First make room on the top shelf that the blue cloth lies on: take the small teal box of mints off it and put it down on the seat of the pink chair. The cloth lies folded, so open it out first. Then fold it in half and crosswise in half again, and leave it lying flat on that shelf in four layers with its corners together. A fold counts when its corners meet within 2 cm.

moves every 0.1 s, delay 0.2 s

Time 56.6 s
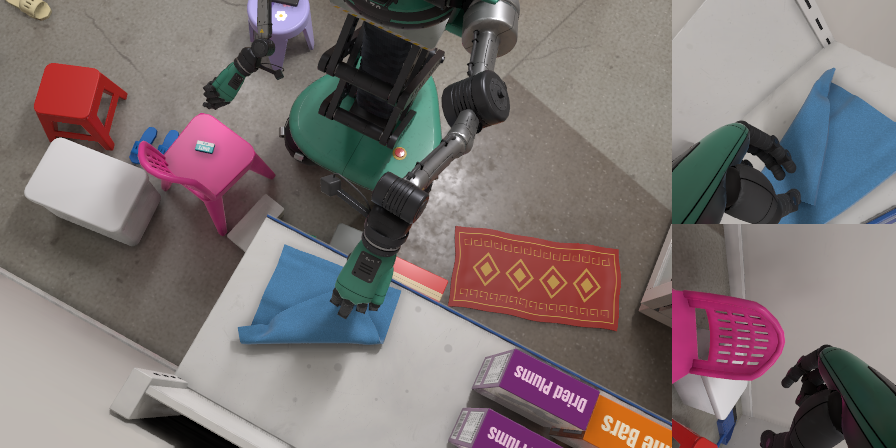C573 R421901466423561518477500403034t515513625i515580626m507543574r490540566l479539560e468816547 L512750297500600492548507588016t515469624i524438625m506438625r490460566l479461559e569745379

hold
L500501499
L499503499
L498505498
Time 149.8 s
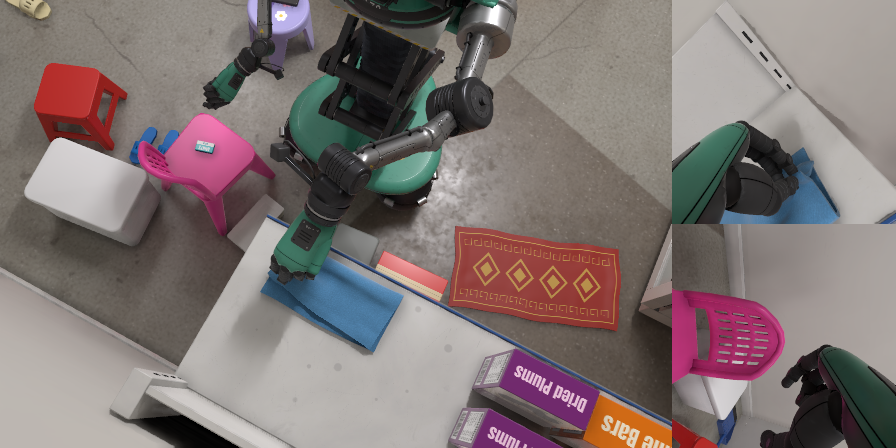C573 R421901466423561518477500403034t515513625i515580626m507543574r490540566l479539560e468816547 L487752308490599486554517582000t519456623i524443626m506450624r490457556l478458551e563751380

L502501503488499508500
L502501503486499509500
L502501503485498509500
L501501503485498509500
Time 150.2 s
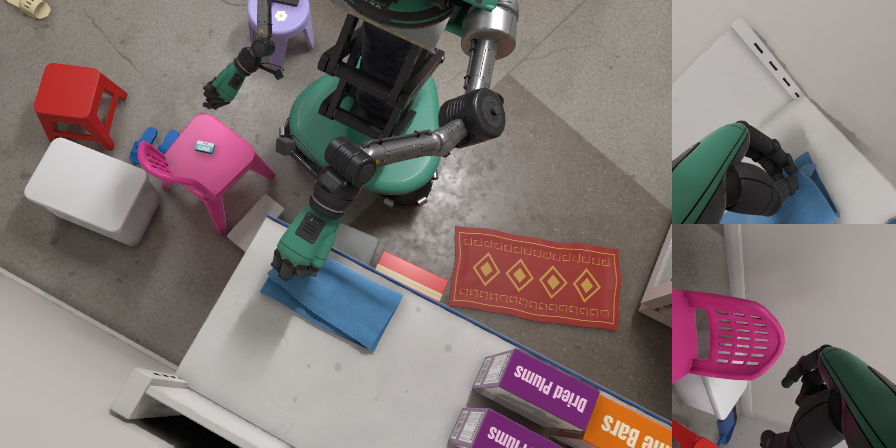C573 R421901466423561518477500403034t515513625i515580626m507543574r490540566l479539560e468816547 L487752309481594471551535579000t519456623i524443626m506450624r490457556l478458551e575761376

L501501503485499509500
L501501503485499509500t501472484
L501501502486499508500
L501501502489499507500e513512501
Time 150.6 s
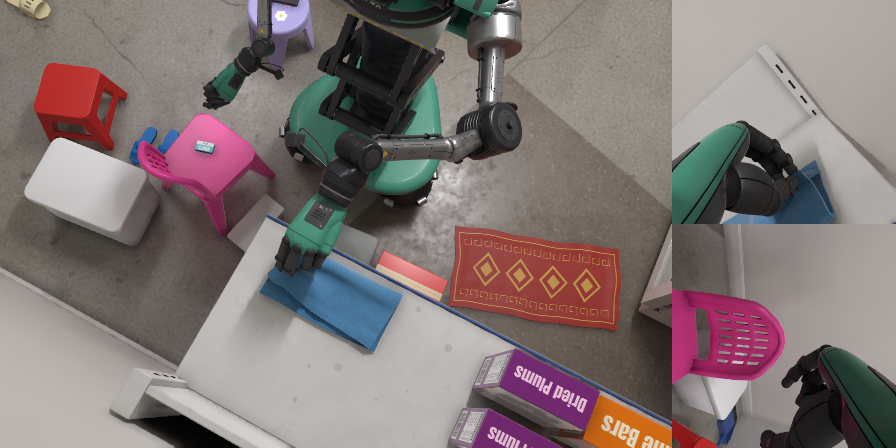C573 R421901466423561518477500403034t515513625i515580626m507543574r490540566l479539560e468816547 L487752309472583452544555571000t519456623i524443626m506450624r490457556l478458551e582768375

L500501501492499505500
L500501501496500503500
hold
L501499500
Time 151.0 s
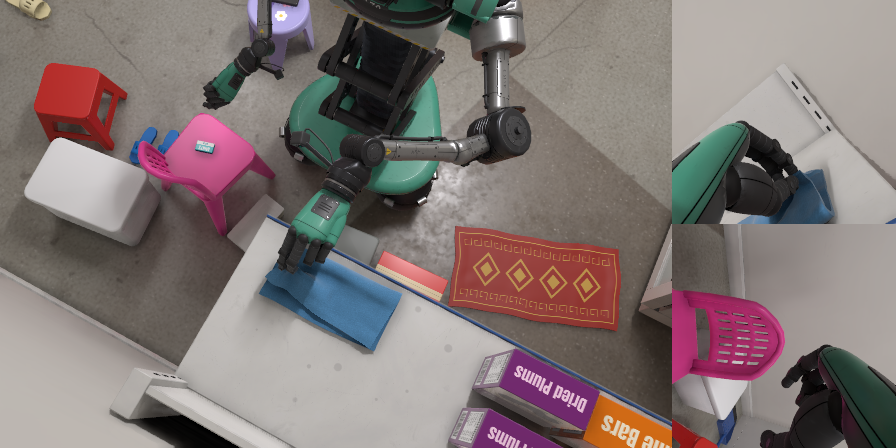C573 R421901466423561518477500403034t515513625i515580626m507543574r490540566l479539560e468816547 L488752309465571439536571561000t519456623i524442626m506450624r490457556l478458551e587774376

hold
hold
hold
Lm499513492
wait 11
Lt500477488i497516493m499509494r500500501l501501501
Lt497494497i499506497m500499499r500500503l501502503
Lt496511501i500496499m501489501r500501506l501501505
Lt495515502i499494500m501487502r500502508l501502507
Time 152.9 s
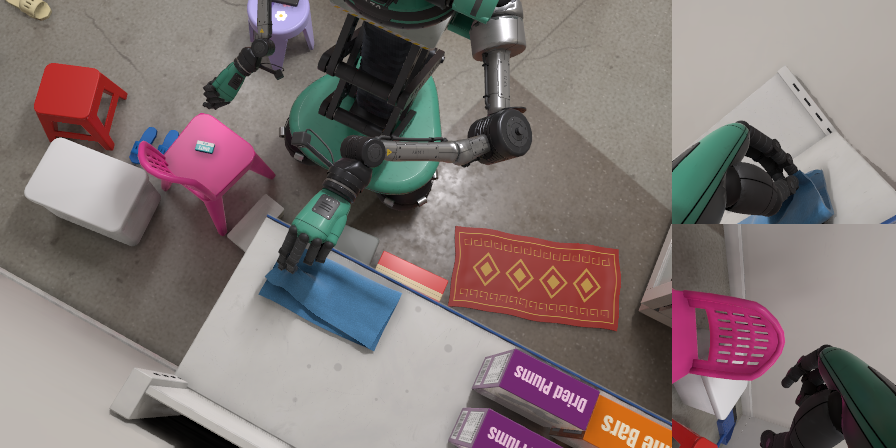C573 R421901466423561518477500403034t515513625i515580626m507543574r490540566l479539560e468816547 L488752309463570438535572560000t519456623i524442626m505449624r490457556l478458551e588775376

Lt495517502i499493500m501486502
Lt498510501i500495500m500493501r500502503
Lt500503500i500499500m500499500r500500502
Lt500499500r500500501l500500501
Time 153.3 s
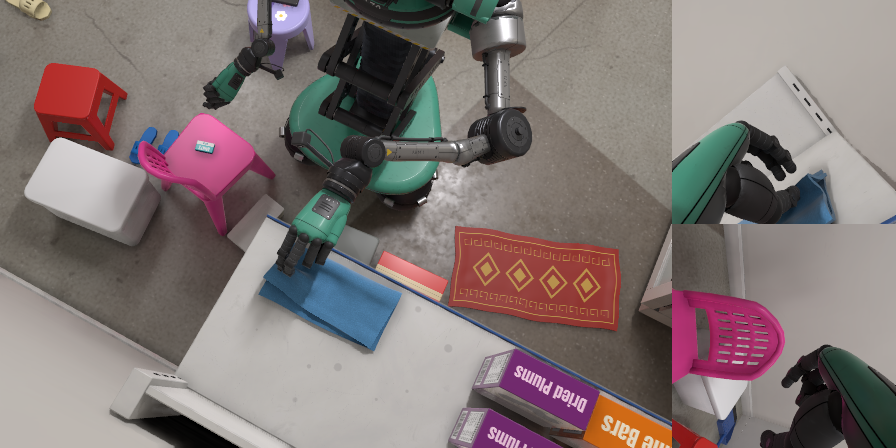C573 R421901466423561518477500403034t515513625i515580626m507543574r490540566l479539560e468816547 L488752309463570438535572560020t515470624i523436626m506435626r490459564l479461559e588775376

Lr500500501
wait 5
L501494500
L503487499
L506487492502500499500
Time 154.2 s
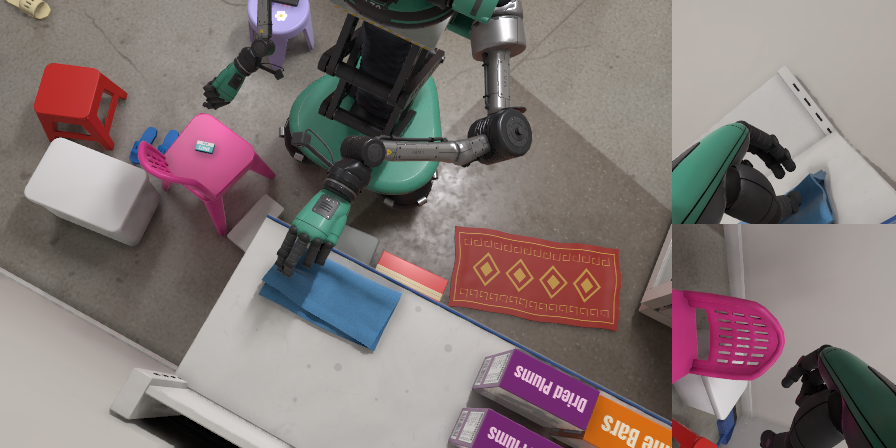C573 R421901466423561518477500403034t515513625i515580626m507543574r490540566l479539560e468816547 L488752309463570438535572560020t515471624i523436626m506436625r490460566l479461560e588775376

L510493482505500497500
L511497477505501496500
L510498478505501497500
L507499485
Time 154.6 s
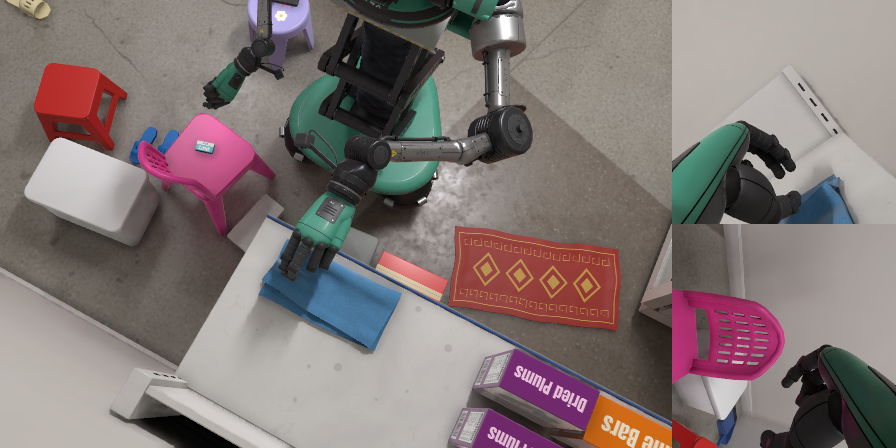C573 R421901466423561518477500403034t515513625i515580626m507543574r490540566l479539560e468816547 L491748304466574442537568563020t515471624i523436626m506436625r490460566l479461560e587770375

hold
L501499499500500500500
hold
hold
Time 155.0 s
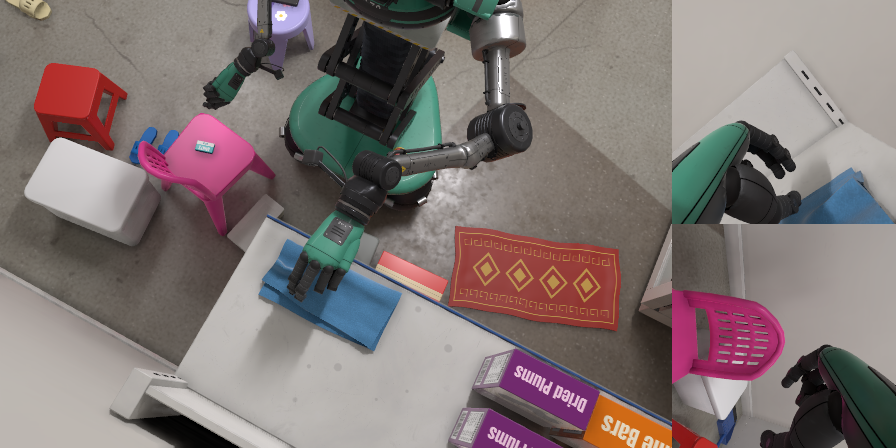C573 R421901466423561518477500403034t515513625i515580626m507543574r490540566l479539560e468816547 L493748299467576445539565565020t515471624i523436626m506436625r490460566l479461560e586769375

L499501501500502500500
L498502501499506501500
L498502502498511502500
L497503502498514502500
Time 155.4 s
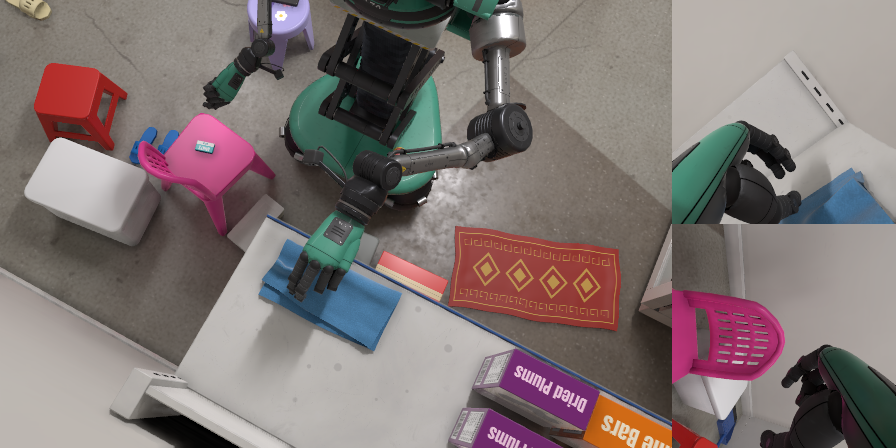C573 R421901466423561518477500403034t515513625i515580626m507543574r490540566l479539560e468816547 L493748299466576445540565565020t515471624i523436626m506436625r490460566l479461560e586769375

L496504502498516502500
L495504502498517503500
L496504502498516503500
L497503502498515503500
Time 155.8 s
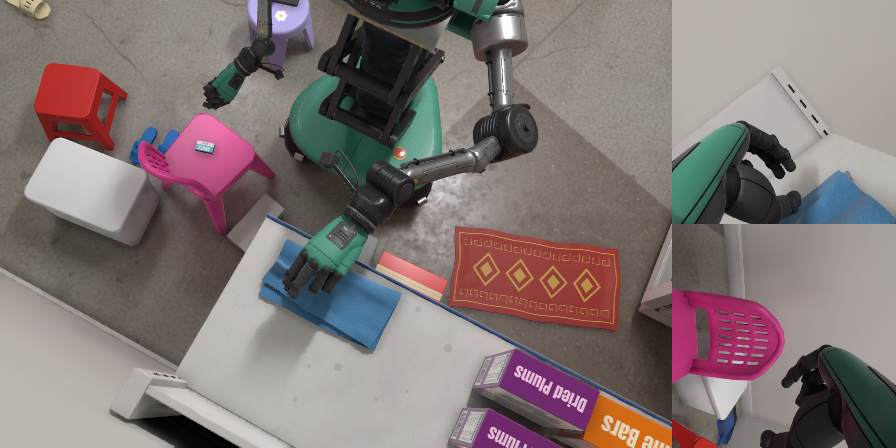C573 R421901466423561518477500403034t515513625i515580626m507543574r490540566l479539560e468816547 L491749300454574451550567554020t515471624i523436626m506436625r490460566l479461560e590771375

L497502501498513502500e503499500
L498502501498510502500
L499501501499506501500
hold
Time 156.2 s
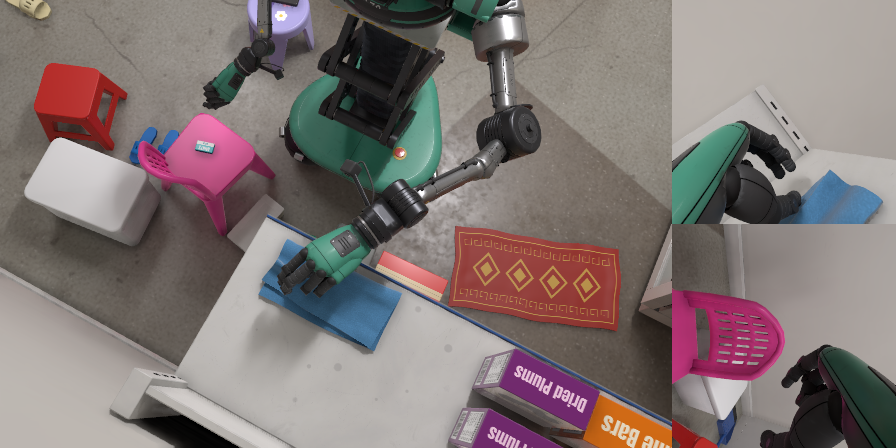C573 R421901466423561518477500403034t515513625i515580626m507543574r490540566l479539560e468816547 L488750301441570460559571539020t515471624i523436626m506436625r490460566l479461560e592771375

hold
hold
L500501500
L499503500
L499504501
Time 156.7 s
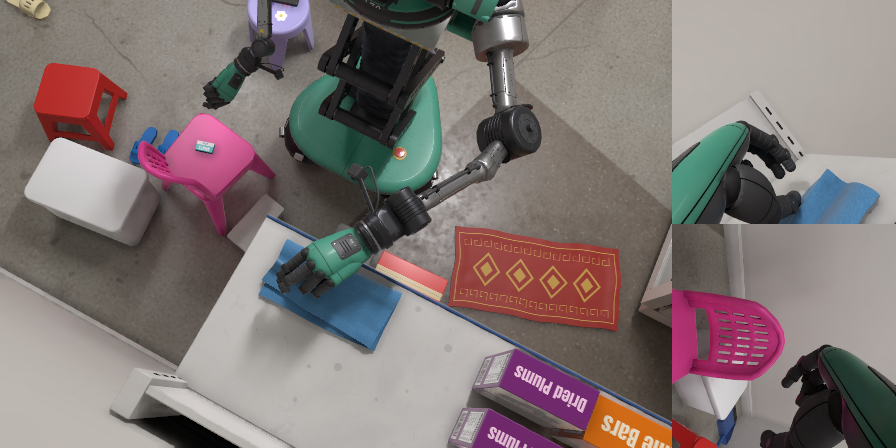C573 R421901466423561518477500403034t515513625i515580626m507543574r490540566l479539560e468816547 L488751302439570462559572536020t515471624i523436626m506436625r490460566l479461560e591772375

L500504501
L501504500
L500505500500500501500
L500505500
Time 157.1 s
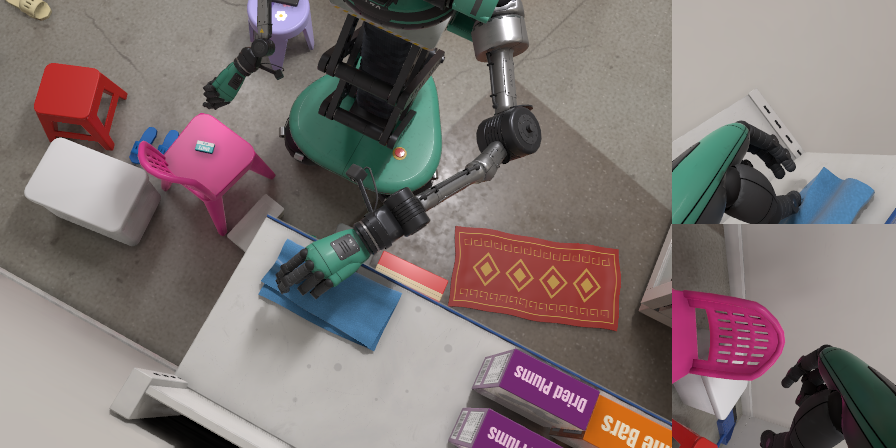C573 R421901466423561518477500403034t515513625i515580626m507543574r490540566l479539560e468816547 L488752302439570462559572536020t515471624i523436626m506436625r490460566l479461560e592773375

L500505500
L500504500
L500505500
L500506500
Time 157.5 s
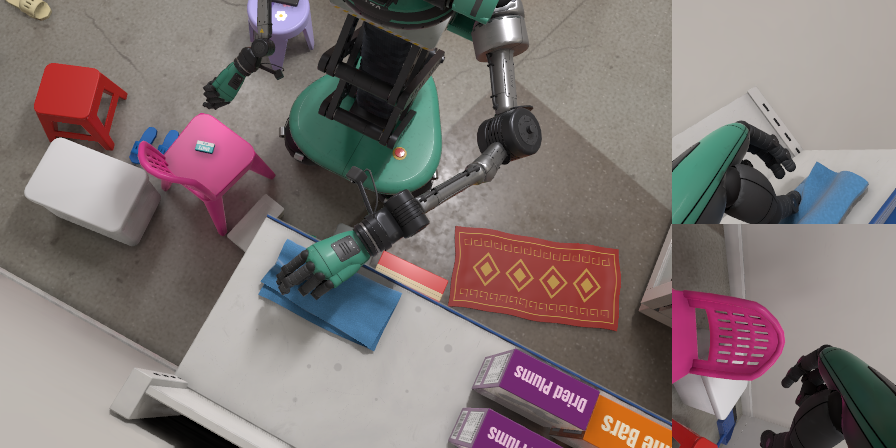C573 R421901466423561518477500403034t515513625i515580626m507543574r490540566l479539560e468816547 L488754302438569462559572536020t515471624i523436626m506436625r490460566l479461560e592774376

L500499500
Lt500503501
hold
Lt501503501
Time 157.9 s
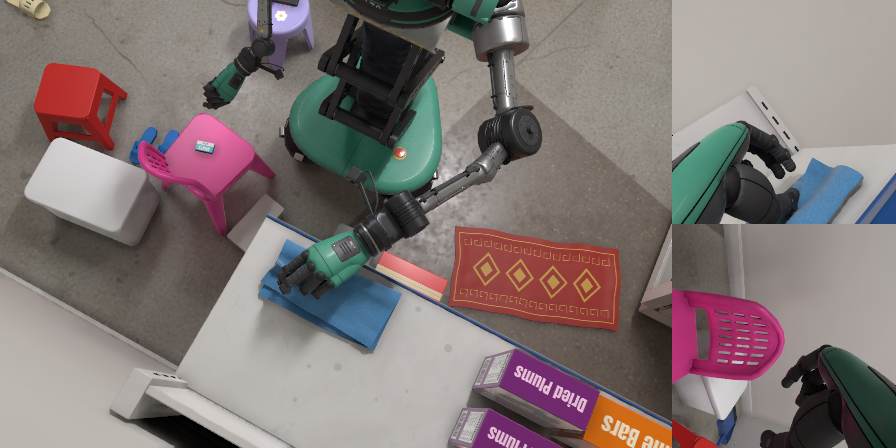C573 R421901466423561518477500403034t515513625i515580626m507543574r490540566l479539560e468816547 L488755302438569462559572536018t515469624i523436626m506436625r490460566l479461560e592774376

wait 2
L500500499t500503500
L496501493500496500500
L492501486500492500500
L489501482500491500500
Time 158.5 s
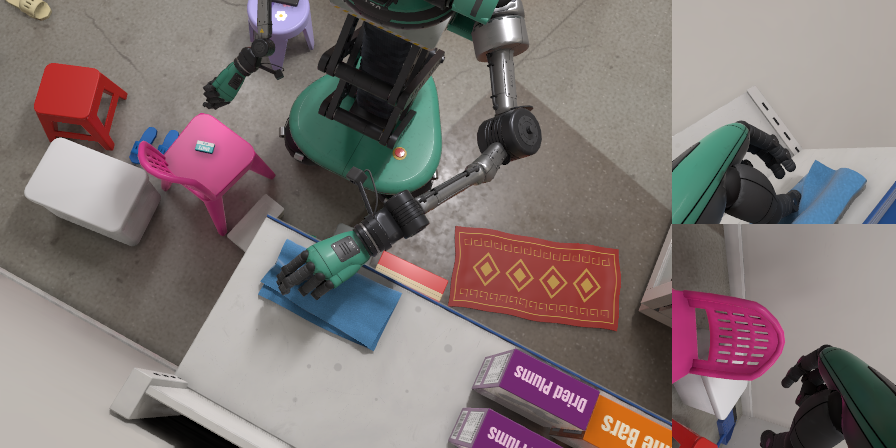C573 R421901466423561518477500403034t515513625i515580626m507543574r490540566l479539560e468816547 L488755302438569462559572536019t515470625i523436626m506436625r490460566l479461560e592774376

L489501480500490500500
L489501479500489499500
L490501479500489499500
L493501479499489500500
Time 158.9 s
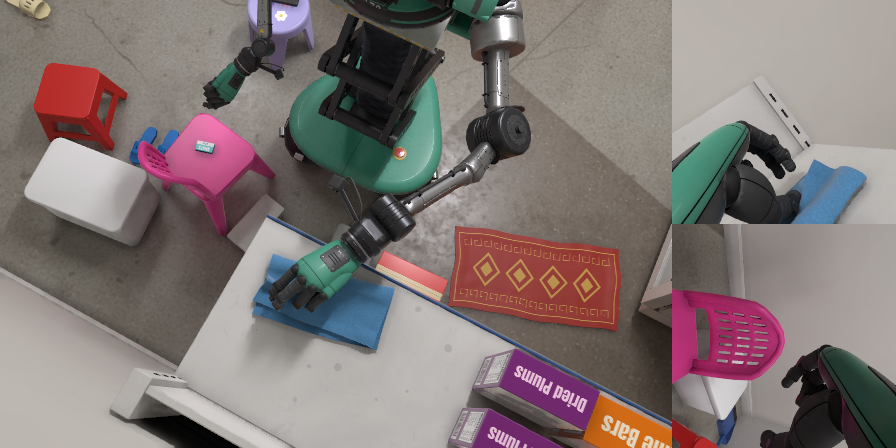C573 R421901466423561518477500403034t515513625i515580626m507543574r490540566l479539560e468816547 L484755293445570454553572545020t516470624i523436626m506436625r490460566l479461560e583771375

L497501478499488500500
L501501477500488500500
L505500477500488500500t499503501
L508501478499488500500
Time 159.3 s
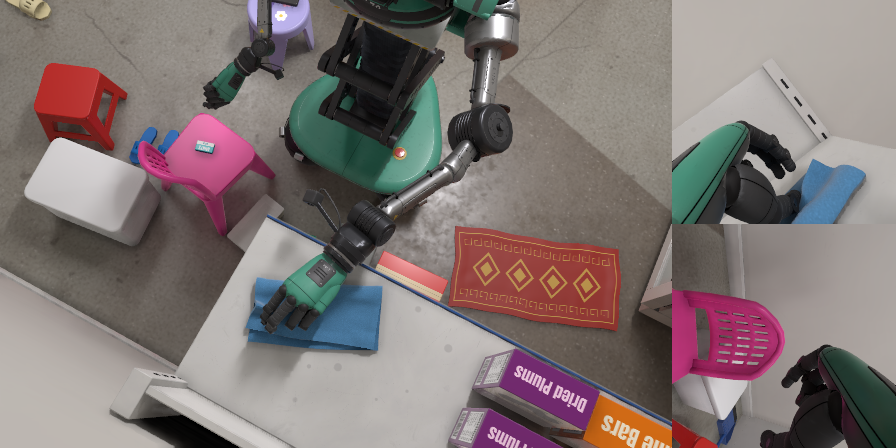C573 R421901466423561518477500403034t515513625i515580626m507543574r490540566l479539560e468816547 L481755286452570447547572552019t516470624i523436626m506436625r490460566l479461560e576769376

L510501479499489500500
L511501480499489500500
L512501481500489500500
L514500483500493500500t498504501
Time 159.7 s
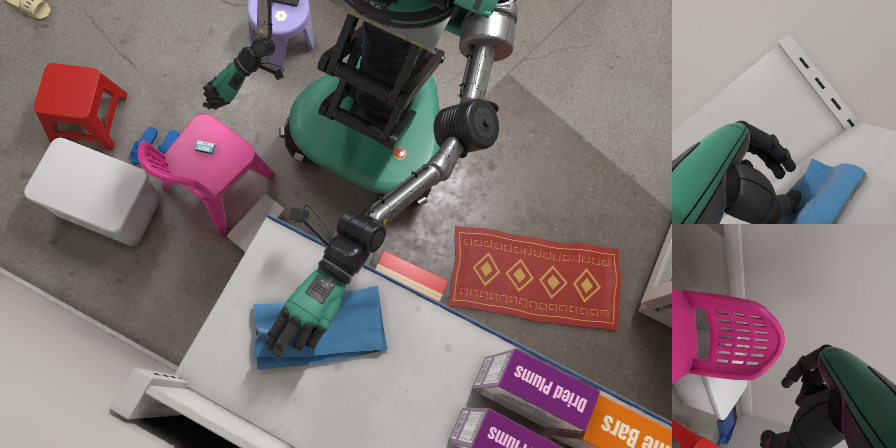C573 R421901466423561518477500403034t515513625i515580626m507543574r490540566l479539560e468816547 L484755276461570440538572559019t516470624i523436626m506436625r490460566l479461560e569766377

L517501484
L520501486500498500500t498504500
L520501488
L513501492
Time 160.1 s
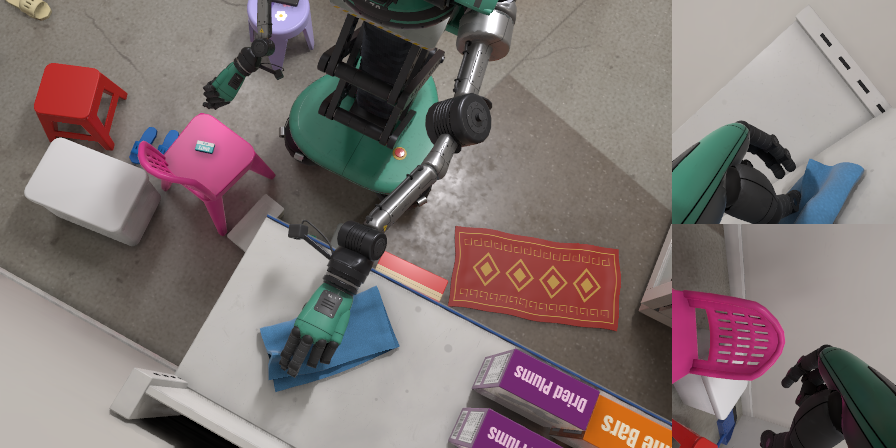C573 R421901466423561518477500403034t515513625i515580626m507543574r490540566l479539560e468816547 L491755268468570436532572562019t515470625i523436626m506436625r490460566l479461560e566762378

hold
hold
L501501500t499504501
hold
